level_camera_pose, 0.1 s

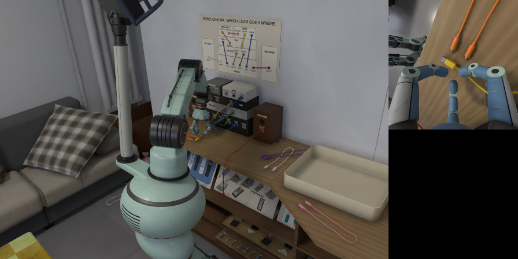R -39 882 1676, -16 97 -17, 67 24 71, 22, tips 0 -19 133, 17 10 132, -17 10 133. Base. Camera 923, -3 45 89, 100 7 0
R490720669484597483567524571022t500500500i500500500m500500500 B500500500

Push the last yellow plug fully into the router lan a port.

R490720669484597483567524571037t500476509
